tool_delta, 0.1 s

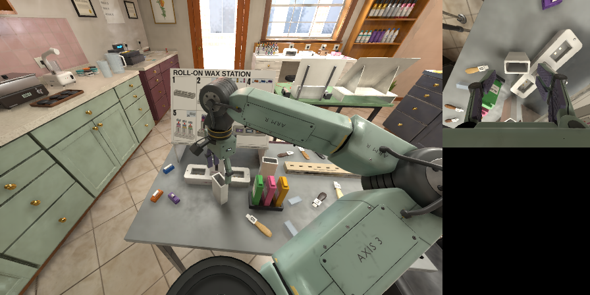R -4 370 319, 0 100 -1, -55 1 83, 78. Base. Camera 537, 0 65 76, 100 0 0

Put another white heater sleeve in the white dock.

R500500502500500500500 B500500500
